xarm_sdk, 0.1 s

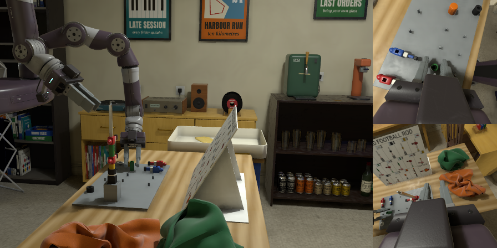R 431 -223 316, 79 -8 -61, -10 -100 0, 26. L 437 148 40, 11 -63 -77, -98 -18 0, 33. Base. Camera 797 -1168 466, -12 97 -20, 99 12 2
right.set_servo_cartesian([431.3, -223.1, 316.3, 179.9, -52.4, -5.4])
right.set_gripper_position(235)
left.set_servo_cartesian([437.2, 148.2, 40.3, 179.9, -40.1, -79.8])
left.set_gripper_position(295)
base.move(0.0, 0.0, 0.0)

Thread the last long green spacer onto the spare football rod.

right.set_servo_cartesian([431.0, -222.9, 316.4, 179.8, -52.4, -5.4])
left.set_servo_cartesian([437.2, 149.1, 34.4, 180.2, -39.9, -79.8])
base.move(0.1, -0.1, 0.0)
